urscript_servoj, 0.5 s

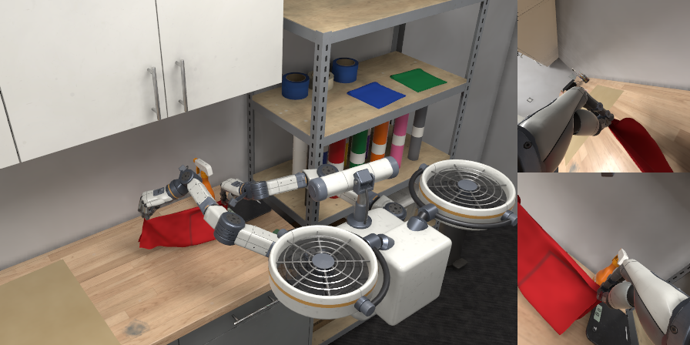R joints 103 -14 -91 66 43 -74 80, 550 191 1065, 42 6 -91, 90 13 42, 0, tips 14 42 125, 18 49 125, 4 50 125, -10 43 56, -22 42 51. L joints 124 47 -123 60 59 -75 74, 581 493 1113, 17 29 -94, -44 -83 -34, 0, tips 16 -44 124, 27 -48 125, 6 -44 122, -10 -43 56, -22 -42 51. Torso joints 529. Camera -921 1076 2326, 68 -48 -55, -58 -81 0
servoj([1.7978, -0.2421, -1.5874, 1.1452, 0.7493, -1.2960, 1.3903]) # right
rq_move(255) # right
set_thumb([0.014, 0.042, 0.125]) # right
set_index([0.018, 0.049, 0.125]) # right
set_middle([0.004, 0.050, 0.125]) # right
set_ring([-0.010, 0.043, 0.056]) # right
set_little([-0.022, 0.042, 0.051]) # right
servoj([2.1576, 0.8172, -2.1453, 1.0387, 1.0329, -1.3126, 1.2934]) # left
rq_move(255) # left
set_thumb([0.016, -0.044, 0.124]) # left
set_index([0.027, -0.048, 0.125]) # left
set_middle([0.006, -0.044, 0.122]) # left
set_ring([-0.010, -0.043, 0.056]) # left
set_little([-0.022, -0.042, 0.051]) # left
set_torso([0.529])

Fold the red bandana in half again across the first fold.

servoj([1.8158, -0.2315, -1.6202, 1.0816, 0.7067, -1.1852, 1.3703]) # right
set_thumb([0.019, 0.072, 0.111]) # right
set_index([0.020, 0.036, 0.120]) # right
set_middle([0.005, 0.037, 0.118]) # right
set_little([-0.021, 0.041, 0.051]) # right
servoj([2.1153, 0.7968, -2.1396, 0.9766, 0.9889, -1.1971, 1.2539]) # left
set_thumb([0.018, -0.072, 0.110]) # left
set_index([0.019, -0.034, 0.119]) # left
set_middle([0.005, -0.037, 0.117]) # left
set_ring([-0.010, -0.043, 0.055]) # left
set_little([-0.021, -0.042, 0.051]) # left
set_torso([0.530])
